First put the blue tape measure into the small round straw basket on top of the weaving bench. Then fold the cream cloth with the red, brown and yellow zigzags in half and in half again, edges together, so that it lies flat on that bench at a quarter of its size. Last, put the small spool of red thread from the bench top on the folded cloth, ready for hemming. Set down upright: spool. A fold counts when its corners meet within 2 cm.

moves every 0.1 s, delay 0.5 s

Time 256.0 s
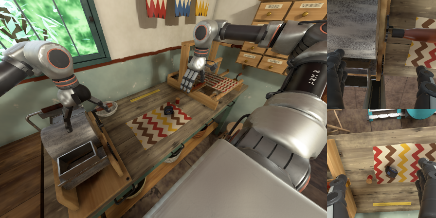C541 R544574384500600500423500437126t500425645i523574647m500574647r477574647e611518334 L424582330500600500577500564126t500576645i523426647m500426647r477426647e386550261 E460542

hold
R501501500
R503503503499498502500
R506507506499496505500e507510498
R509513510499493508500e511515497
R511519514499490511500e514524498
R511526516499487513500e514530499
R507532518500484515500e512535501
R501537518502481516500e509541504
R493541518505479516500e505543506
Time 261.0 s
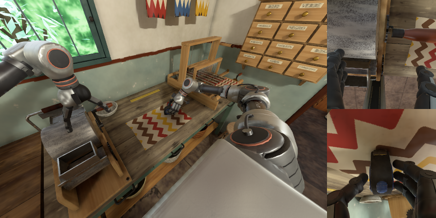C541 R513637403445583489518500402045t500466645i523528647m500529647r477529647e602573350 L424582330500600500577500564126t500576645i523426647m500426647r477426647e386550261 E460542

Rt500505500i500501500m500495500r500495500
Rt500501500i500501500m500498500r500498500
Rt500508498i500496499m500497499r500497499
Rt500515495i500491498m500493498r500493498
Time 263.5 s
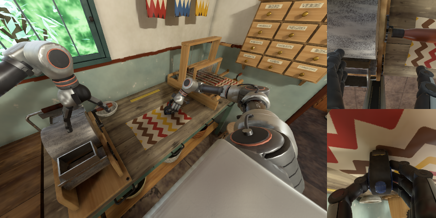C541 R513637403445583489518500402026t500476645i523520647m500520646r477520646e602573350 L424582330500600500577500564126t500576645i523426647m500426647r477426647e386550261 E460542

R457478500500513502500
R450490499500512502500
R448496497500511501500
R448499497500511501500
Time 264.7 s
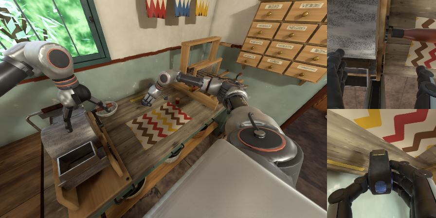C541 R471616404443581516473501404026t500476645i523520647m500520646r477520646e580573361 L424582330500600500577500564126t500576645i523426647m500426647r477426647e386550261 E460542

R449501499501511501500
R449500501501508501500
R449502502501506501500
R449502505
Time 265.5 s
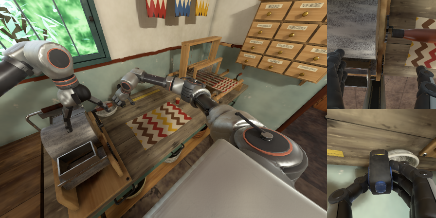C541 R424617402449579534444499417026t500476645i523520647m500520646r477520646e535574365 L424582330500600500577500564126t500576645i523426647m500426647r477426647e386550261 E460542

R488517505
R497512504
R501505502
hold
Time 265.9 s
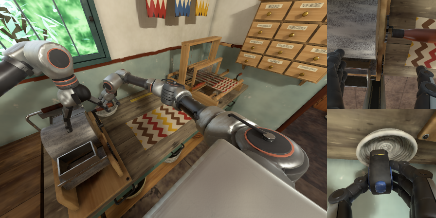C541 R401618406449579535442499418026t500476645i523520647m500520646r477520646e509572357 L424582330500600500577500564126t500576645i523426647m500426647r477426647e386550261 E460542

hold
R499509500
R497519501
R497521501
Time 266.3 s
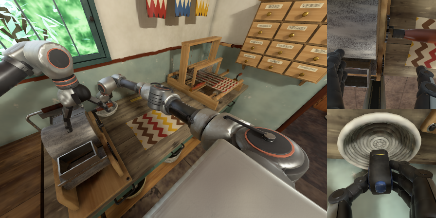C541 R393624408449579536442500418026t500476645i523520647m500520646r477520646e497573351 L424582330500600500577500564126t500576645i523426647m500426647r477426647e386550261 E460542

R498517501
R499513500
R500509499
R501504500i500488496
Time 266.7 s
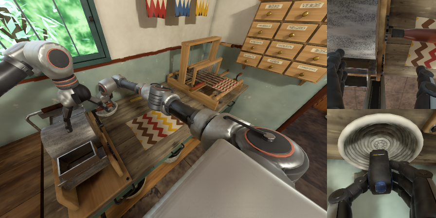C541 R393625408449578536442500418026t500476645i523520647m500520646r477520646e497574350 L424582330500600500577500564126t500576645i523426647m500426647r477426647e386550261 E460542

R500501500
hold
hold
R500501500t500514496i500491498m500492498r500492498
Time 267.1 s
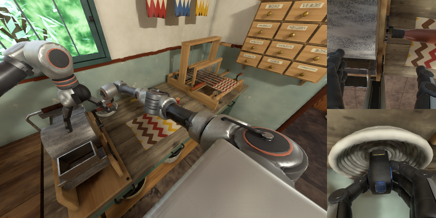C541 R392634408449578536442500418026t500476645i523520647m500520646r477520646e493577346 L424582330500600500577500564126t500576645i523426647m500426647r477426647e386550261 E460542

Rt500505498i500497499m500497499r500497499
Rt500499500i500501500m500501500r500501500
Rt500499500i500501500m500501500r500501500
Rt500499500i500502500m500502500r500502500
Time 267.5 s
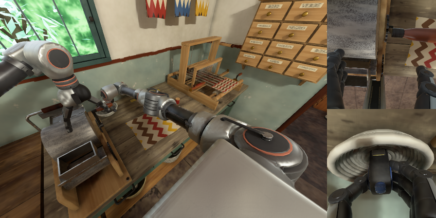C541 R392635409449578536442500418026t500476645i523520646m500520646r477520646e493577346 L424582330500600500577500564126t500576645i523426647m500426647r477426647e386550261 E460542

Rt500498500i500503500m500503500r500503500
Rt500495500i500508500m500507500r500507500
Rt500490500i500511500m500510500r500511500
Rt500492500i500509500m500509500
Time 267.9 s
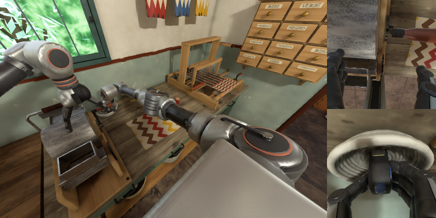C541 R392635409449579536442500418029t500474645i523521646m500521646r477521647e493577346 L424582330500600500577500564126t500576645i523426647m500426647r477426647e386550261 E460542

Rt500496500
hold
hold
hold
hold
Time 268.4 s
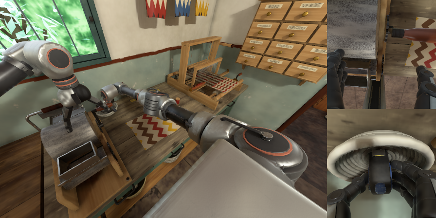C541 R392635409449578536442500418039t500470645i523528647m500527647r477527647e493577346 L424582330500600500577500564126t500576645i523426647m500426647r477426647e386550261 E460542

R501489499
R504476498
R512467496
R520465493499501498500
R524471492495503494500
R525479492491505491500
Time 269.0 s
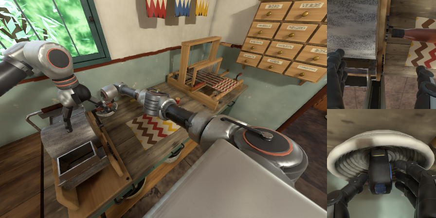C541 R392635409449578536442500418049t500465645i523533647m500533647r477533647e493577346 L424582330500600500577500564126t500576645i523426647m500426647r477426647e386550261 E460542

R528486493489506489500
R532492492489506487500
R535494492489506487500
R538495492489506488500
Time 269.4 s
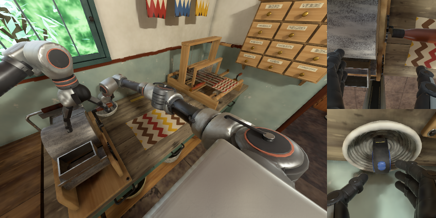C541 R397622407450579537441501419049t500465645i523533647m500533647r477533647e503573354 L424582330500600500577500564126t500576645i523426647m500426647r477426647e386550261 E460542

R537496492489505488500
R534497493490505488500
R527498494492505490500
R520499495493504492500
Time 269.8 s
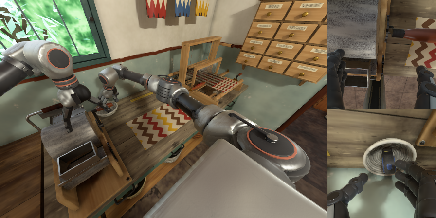C541 R410615403466590528435499424049t500465645i523533647m500533647r477533647e508567358 L424582330500600500577500564126t500576645i523426647m500426647r477426647e386550261 E460542

R511499497
hold
hold
hold
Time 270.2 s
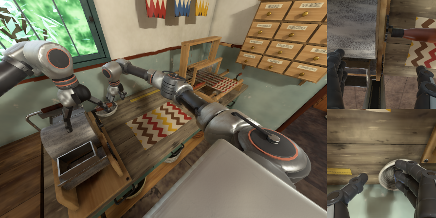C541 R426613399484597517429500430049t500465645i523533647m500533647r477533647e513564360 L424582330500600500577500564126t500576645i523426647m500426647r477426647e386550261 E460542

R500498500 L500498500
R500493500e500491500 L500493500e500493500
R500486500e500484500 L500486500e500485500
R500479500e500479500 L500479500e500480500
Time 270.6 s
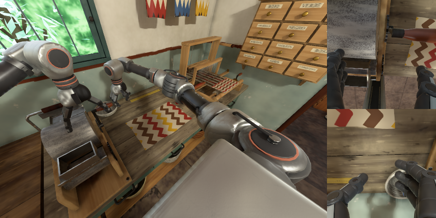C541 R432613398491599511426501433049t500465645i523533647m500533647r477533647e514563361 L424582330500600500577500564126t500576645i523426647m500426647r477426647e386550261 E460542

R500474499e499477500 L500474499e501477501
R500475499e499477500 L500475500e501476500
R500481500e500481500 L500481500e500480500
R500482501e500481500 L500481500e500481500
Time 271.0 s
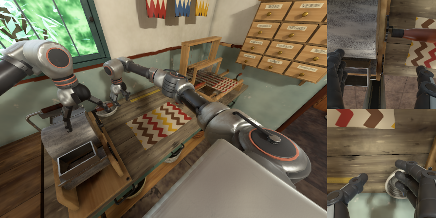C541 R432613398491599511426501432049t500465645i523533647m500533647r477533647e514563361 L424582330500600500577500564126t500576645i523426647m500426647r477426647e386550261 E460542

R500483500e500482500 L500482500e500482500
R500482500e500482500 L500482500e500482500
R500481500e500481500 L500481500e500481500
R500481500e500481500 L500481500e500481500
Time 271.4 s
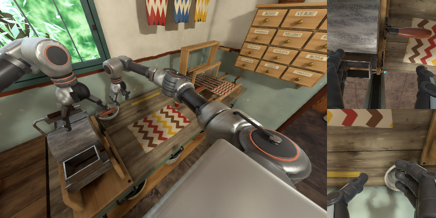C541 R432611398491599511426501432049t500465645i523533647m500533647r477533647e514562361 L424580330500600500577500564126t500576645i523426647m500426647r477426647e386548262 E460542

R500483500e500483500 L500483500e500482500
R500487500e500485500 L500487500e499485500
R500493500e500490500 L500493500e499491500
hold
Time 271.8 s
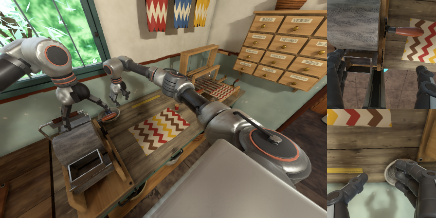C541 R432611398491599511426501433049t500465645i523533647m500533647r477533647e514562361 L424580330500600500577500564126t500576645i523426647m500426647r477426647e386549261 E460542

hold
hold
hold
hold
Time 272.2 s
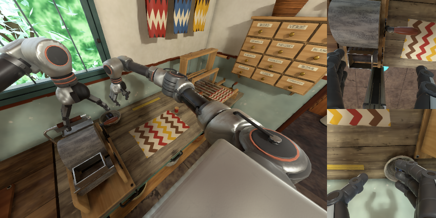C541 R432612398491599511426501433049t500465645i523533647m500533647r477533647e514562361 L424581330500600500577500564126t500576645i523426647m500426647r477426647e386549261 E460542

B500496500
B500488500
B500479500
B500469500
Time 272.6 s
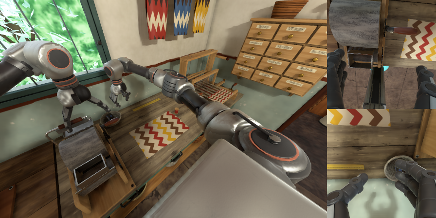C541 R432613398491599511426501432049t500465645i523533647m500533647r477533647e514563361 L424582330500600500577500564126t500576645i523426647m500426647r477426647e386550261 E460542

B500460500
B500453500
B500447500
B500441500
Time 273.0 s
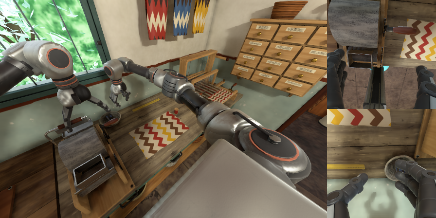C541 R432613398491599511426501433049t500465645i523533647m500533647r477533647e515563362 L424582330500600500577500564126t500576645i523426647m500426647r477426647e387550262 E460542

B500437500
B500435500
B501433500
B501433500
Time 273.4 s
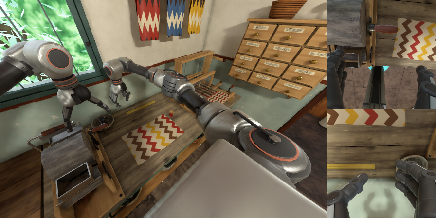C541 R432613398491599511426501433049t500465645i523533647m500533647r477533647e514563361 L424582330500600500577500564126t500576645i523426647m500426647r477426647e386550261 E460542

B499435501
B500438501
B501441500
B500447500
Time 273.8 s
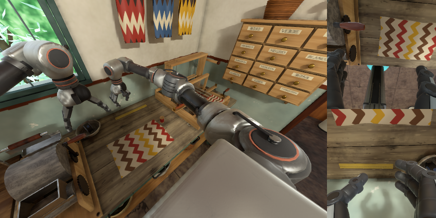C541 R432613398491599511426501433049t500465645i523533647m500533647r477533647e514563361 L424582330500600500577500564126t500576645i523426647m500426647r477426647e386550261 E460542

B500454500
B500461500
B500469500
B500478500
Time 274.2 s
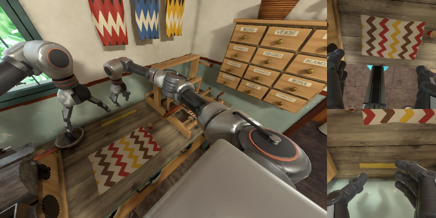C541 R432613398491599511426501432049t500465645i523533647m500533647r477533647e514563361 L424582330500600500577500564126t500576645i523426647m500426647r477426647e385550261 E460542

B500488500
hold
hold
B500500500 E501500
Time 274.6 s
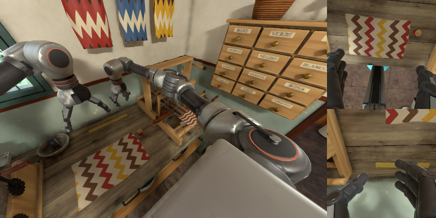C542 R432613397491599511426500432049t500465645i523533647m500533647r477533647e513563360 L424582330500600500577500564126t500576645i523426647m500426647r477426647e385550261 E460542

E514505
E541515
E575527
E602537
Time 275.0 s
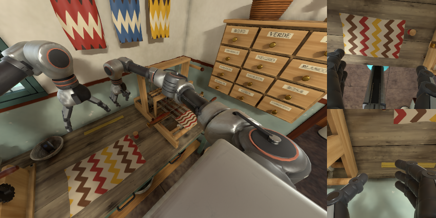C542 R432613397491599511426500432049t500465645i523533647m500533647r477533647e513563360 L424582330500600500577500564126t500576645i523426647m500426647r477426647e385550261 E460542

E614542
E608540
E583531
E549518
